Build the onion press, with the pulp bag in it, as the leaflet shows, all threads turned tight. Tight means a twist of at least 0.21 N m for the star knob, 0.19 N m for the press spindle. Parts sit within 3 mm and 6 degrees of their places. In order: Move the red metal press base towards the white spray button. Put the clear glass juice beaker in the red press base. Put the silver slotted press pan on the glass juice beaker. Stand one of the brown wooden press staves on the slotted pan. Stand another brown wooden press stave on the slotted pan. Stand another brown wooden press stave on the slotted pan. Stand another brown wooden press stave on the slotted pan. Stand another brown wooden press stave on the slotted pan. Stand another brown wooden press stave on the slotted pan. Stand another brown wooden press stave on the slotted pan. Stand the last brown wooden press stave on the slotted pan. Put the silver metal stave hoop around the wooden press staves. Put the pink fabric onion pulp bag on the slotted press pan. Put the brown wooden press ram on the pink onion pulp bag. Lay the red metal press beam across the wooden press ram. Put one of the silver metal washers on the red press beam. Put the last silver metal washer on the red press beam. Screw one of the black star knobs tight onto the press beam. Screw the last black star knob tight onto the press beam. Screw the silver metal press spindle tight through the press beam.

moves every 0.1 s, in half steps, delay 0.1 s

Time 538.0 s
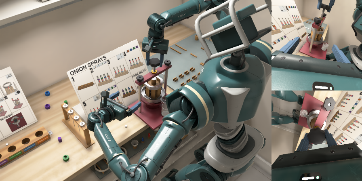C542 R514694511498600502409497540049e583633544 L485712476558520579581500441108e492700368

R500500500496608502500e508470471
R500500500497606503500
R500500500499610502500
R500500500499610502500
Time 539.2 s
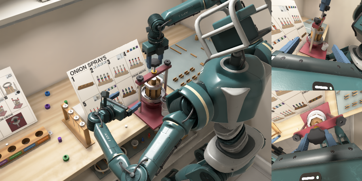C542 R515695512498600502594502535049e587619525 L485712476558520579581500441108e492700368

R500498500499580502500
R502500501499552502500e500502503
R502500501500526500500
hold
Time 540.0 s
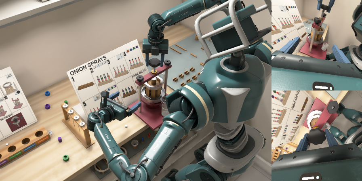C542 R515695512497600502600503492062e587619525 L485712476558520579581500441108e493700368

hold
R498500499500498500500
R500500500500484500500
R500500500500466500500
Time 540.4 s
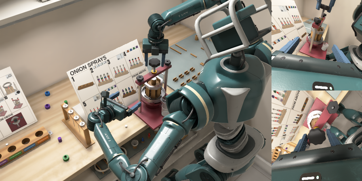C542 R515695512497600502600503497062e587620526 L485712476558520579581500441108e493700368

R500500500501434498500
R500500500503406497500
R500500500503392497500
R499500502503390497500
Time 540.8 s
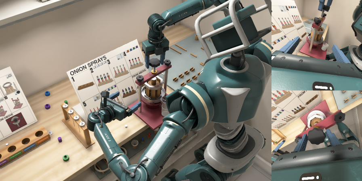C542 R515694512498600502589501546062e586622531 L485712476558520579581500441108e493700368

R500500500503390497500
R500500500501390498500e493526531
R500502500501390498500
R500500500503392497500
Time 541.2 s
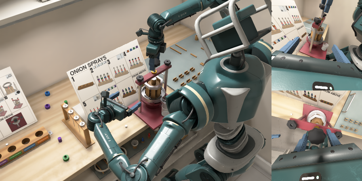C542 R514695512498600502519499598062e584630540 L485712476558520579581500441108e493700368

R500500500503390497500
R498500499503388497500
R500500500503388497500e491526521
R500500500501390498500
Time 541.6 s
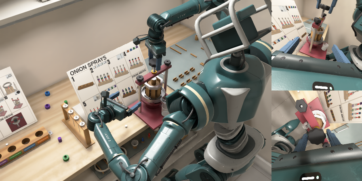C542 R514694512498600502442497581062e582636546 L485712476558520579581500441108e493700368

R500500500501390498500
R500502500503392497500
R500500500503390497500e491524511
R500500500503390497500
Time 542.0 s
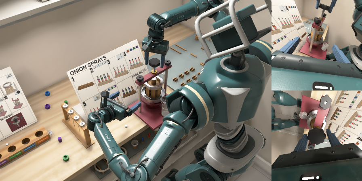C542 R514695511498600502401498515062e580642549 L485712476558520579581500441108e493700368

R500500500503390497500
R500500500503390497500
R500500500503390497500
R501500498503388497500e492518506
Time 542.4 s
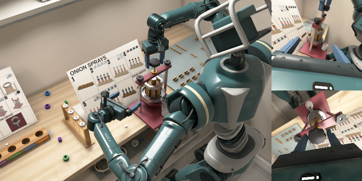C542 R515694511498600503421500439062e578648552 L485712476558520579581500441108e493700368

R500502500503390497500
R500502500503394497500
R498500499501418498500
R500500500501448498500
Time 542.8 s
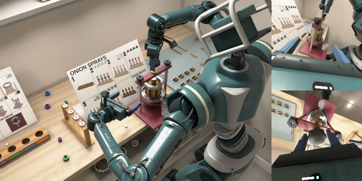C542 R515695512498600503481502402062e577652553 L485712476558520579581500441108e493700368

R500500500500476500500
R500500500500492500500
hold
R500500500500500500496
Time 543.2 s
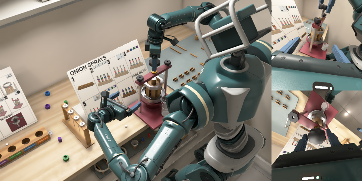C542 R515695512498600503493503400062e576653553 L485712476558520579581500441108e493700368

hold
hold
R500500500500502500496
hold
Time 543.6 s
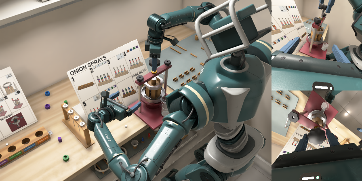C542 R515695512498600503492502400054e576653553 L485712476558520579581500441108e493700368

R500500500500500500496
hold
R500500500500500500496
hold
R500500500500500500496
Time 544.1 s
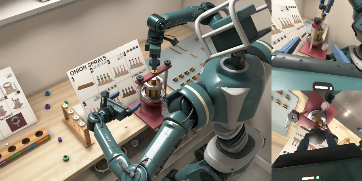C542 R515695511498600503492502400050e576653553 L485712476558520579581500441108e493700368

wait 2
R500502500500516500500
R500504500500536500500
R500504500499568502500
R500504500499594502500e509478495
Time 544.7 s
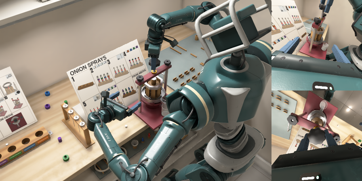C542 R515695511498600503467502406050e577651553 L485712476558520579581500441108e493700368

R500504500497610503500
R500504500497614503500
R500504500497612503500
R500502500497612503500e509472489
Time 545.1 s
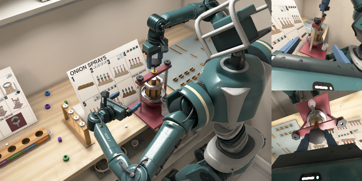C542 R515695511498600503409499458050e579646551 L485712476558520579581500441108e493700368

R500502500497614503500
R500502500497612503500
R500502500497612503500
R500502500497612503500e510470482
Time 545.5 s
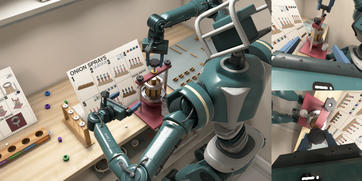C542 R514695511498600502407497538050e580641549 L485712476558520579581500441108e493700368

R500502500497612503500
R500500500497612503500
R500500500497612503500
R500500500497612503500e509468474
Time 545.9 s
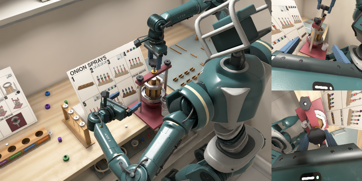C542 R514695512498600502465497594050e582635545 L485712476558520579581500441108e492700368

R500500500497612503500
R500500500497612503500
R500500500497612503500
R500498500497612503500e508470465
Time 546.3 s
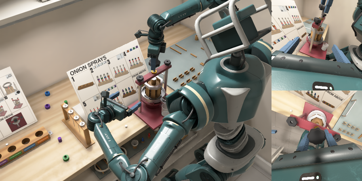C542 R514695512498600502544499590050e584628539 L485712476558520579581500441108e492700368

R500498500497612503500
R500498500497612503500
R500498500497612503500
R500498500497614503500e505472453
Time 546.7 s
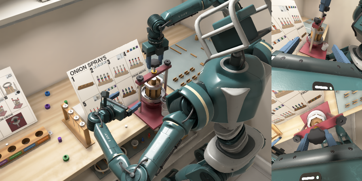C542 R515695512498600502592501539050e586624533 L485712476558520579581500441108e492700368

R500498500497612503500
R500498500499606502500e503486471
R499500502499582502500
R499500502499554502500e500500497
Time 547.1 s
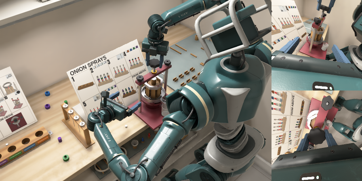C542 R515695512497600502591503458050e587619524 L485712476558520579581500441108e492700368

R500500500500526500500
hold
hold
hold
R500500500500500500515
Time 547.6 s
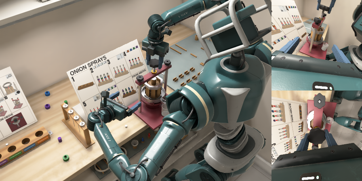C542 R515695512497600502585504448050e587619524 L485712476558520579581500441108e492700368

R500500500500500500513
hold
hold
R500500500501490498500
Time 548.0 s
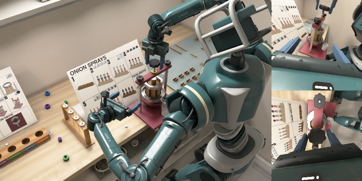C542 R515695512497600502585504447063e587619524 L485712476558520579581500441108e493700368

R500500500501476498500
R500500500501450498500
R500500500501418498500
R500500500501398498500
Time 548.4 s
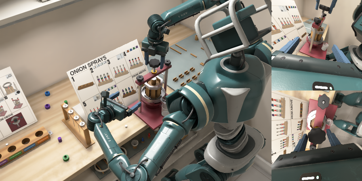C542 R515695512498600503596503471063e586622529 L485712476558520579581500441108e493700368

R500502500503390497500
R500500500503390497500
R500500500503390497500
R502500501501392498500
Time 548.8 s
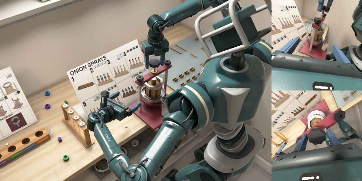C542 R514695512498600502587501549063e584628538 L485712476558520579581500441108e493700368

R502502501501390498500e493526531
R500500500503390497500
R500500500503390497500
R500500500503392497500
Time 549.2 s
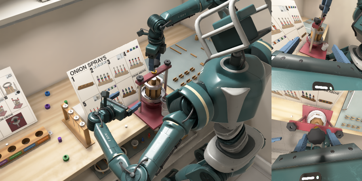C542 R514695512498600502526499597063e583634544 L485712476558520579581500441108e493700368

R500502500503390497500
R500500500501390498500e492526516
R500500500501390498500
R500500500503390497500
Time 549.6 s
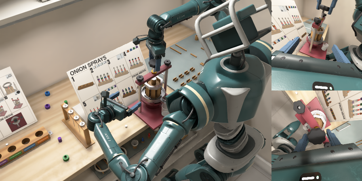C542 R514695512498600502457498590063e581638547 L485712476558520579581500441108e493700368

R500502500503390497500
R500500500503392497500
R500500500503392497500e492520509
R498500499503390497500
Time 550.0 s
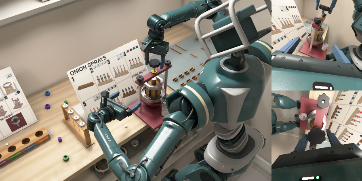C542 R514695511498600502403498523063e579645551 L485712476558520579581500441108e493700368

R500500500503388497500
R500500500501390498500
R500500500501392498500
R500500500503392497500
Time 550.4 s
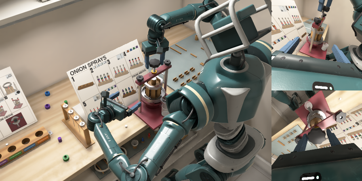C542 R515695511498600502416500446063e577651553 L485712476558520579581500441108e493700368

R500502500503390497500e493516502
R500500500503388497500
R500500500503388497500
R500500500503406497500
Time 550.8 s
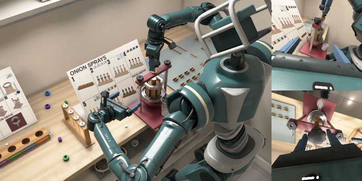C542 R515695512498600502481502402063e576655553 L485712476558520579581500441108e492700368

R500500500501434498500
R500500500500462500500
R500500500500484500500
hold
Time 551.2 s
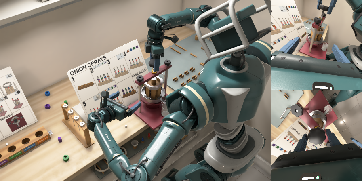C542 R515695512498600502523503403063e575657554 L485712476558520579581500441108e493700368

hold
R500500500500502500496
hold
R500500500500500500496
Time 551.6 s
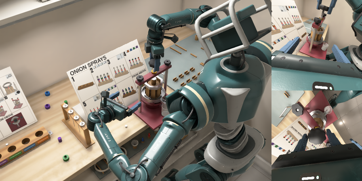C542 R515695512498600502523503403059e575656554 L485712476558520579581500441108e493700368

hold
R500500500500500500496
hold
R500500500500500500496
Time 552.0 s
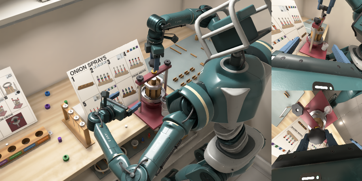C542 R515695512498600502524503403051e575656554 L485712476558520579581500441108e493700368

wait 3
R500500500500500500496
hold
hold
R500502500500516500500
R500504500500536500500
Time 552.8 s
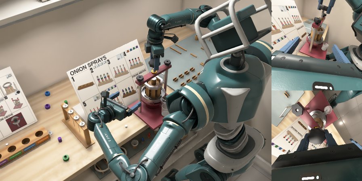C542 R515695512498600502523503403050e575656554 L485712476558520579581500441108e493700368

R500504500499568502500
R500504500499594502500
R500504500499608502500e508478496
R500504500497610503500
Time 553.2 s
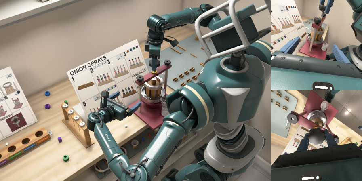C542 R515695511498600503469502405050e576653553 L485712476558520579581500441108e493700368

R500504500499610502500
R500502500499610502500
R500502500497610503500
R500502500497610503500e509472492
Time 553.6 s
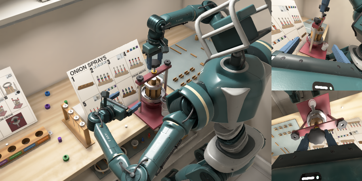C542 R515696511498600503410499456050e578649552 L485712476558520579581500441108e493700368

R500502500497610503500
R500502500497612503500
R500502500497610503500
R500500500497608503500
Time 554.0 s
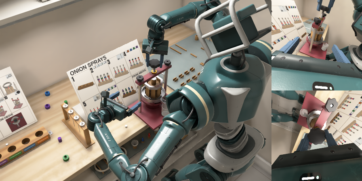C542 R514696511498600502406497534050e580644550 L485712476558520579581500441108e493700368

R500500500497610503500e508470484
R500500500497610503500
R500500500497610503500
R500500500496610502500
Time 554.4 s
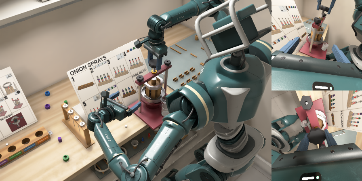C542 R514696512498600502459497591050e581638547 L485712476558520579581500441108e493700368

R500500500496610502500e509468476
R500500500497610503500
R500500500499610502500
R500498500497610503500
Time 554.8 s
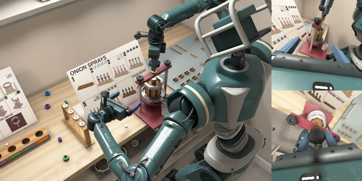C542 R514696512498600502537499593050e583631542 L485712476558520579581500441108e492700368

R500498500497612503500
R500498500497610503500
R500498500497610503500e508470462
R500498500497608503500
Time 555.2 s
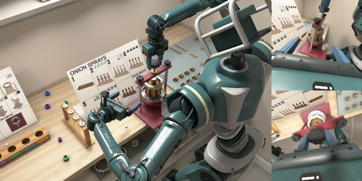C542 R515696512497600502593502537050e585626535 L485712476558520579581500441108e492700368

R500498500497608503500
R500498500497606503500
R500498500499582502500
R500500500499552502500
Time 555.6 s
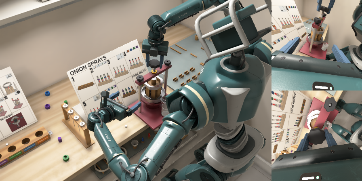C542 R515696512497600502593503463050e586621528 L485712476558520579581500441108e492700368

R502500501500526500500
hold
hold
hold
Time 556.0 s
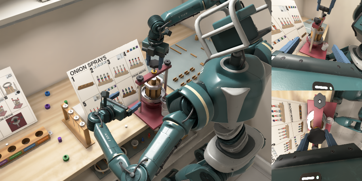C542 R515696512497600502585504448050e586620527 L485712476558520579581500441108e492700368

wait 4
R502500501500500500515
R502500501500500500513
hold
hold
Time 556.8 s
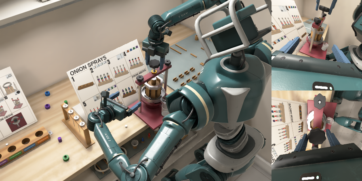C542 R515696512497600502585504448063e586620527 L485712476558520579581500441108e493700368

R500500500501492498500
R500500500501476498500
R500500500501450498500
R500500500501418498500
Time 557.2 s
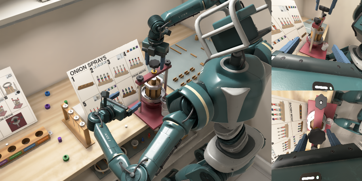C542 R515696512498600503591503459063e586621529 L485712476558520579581500441108e493700368

R500500500501398498500
R500500500503390497500e495524535
R500500500503390497500
R500500500503392497500
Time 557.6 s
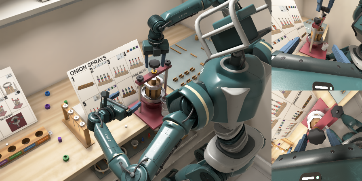C542 R515696512498600502595501531063e585627537 L485712476558520579581500441108e493700368

R500500500501392498500
R500500500501392498500
R500500500503390497500
R500502500503388497500e491526521
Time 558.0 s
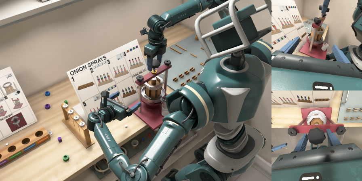C542 R515696512498600502545500589063e583633544 L485712476558520579581500441108e493700368

R500500500503390497500
R500500500501390498500
R500500500501390498500
R500500500503390497500
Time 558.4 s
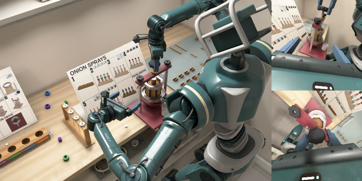C542 R514696512498600502467498594063e581639548 L485712476558520579581500441108e493700368

R500500500503390497500
R498502499503392497500e491522511
R500502500503390497500
R500500500503388497500
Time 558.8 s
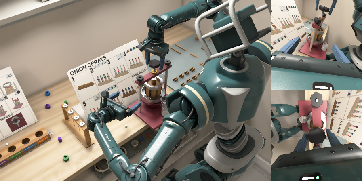C542 R514696512499600502409498542063e579644551 L485712476558520579581500441108e493700368

R500500500501388498500
R500500500501392498500
R500500500503392497500
R500500500503390497500e493516502
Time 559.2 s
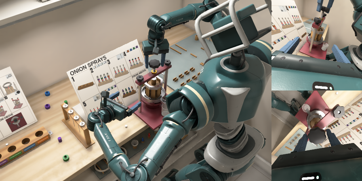C542 R515696512498600502407499464063e577650553 L485712476558520579581500441108e493700368

R500500500503390497500
R500500500503390497500
R500500500503390497500
R500500500501390498500
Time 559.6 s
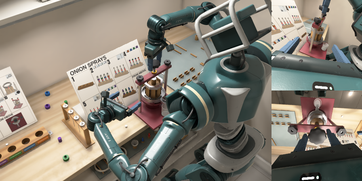C542 R515696512498600503461502408063e576654554 L485712476558520579581500441108e493700368

R500500500501406498500
R500500500501434498500
R500502500501462498500
hold
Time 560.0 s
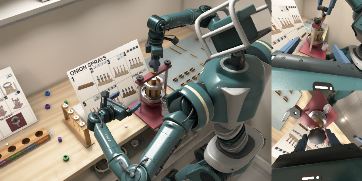C542 R515696512498600502520503402063e575657554 L485712476558520579581500441108e493700368

R500500500500496500500
hold
R500498500502500501495
R500500500
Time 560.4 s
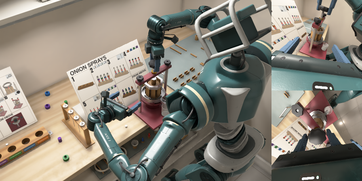C542 R515696512498600502524503403063e575657554 L485712476558520579581500441108e493700368

hold
R500500500498500499495
hold
R500500500500500500495
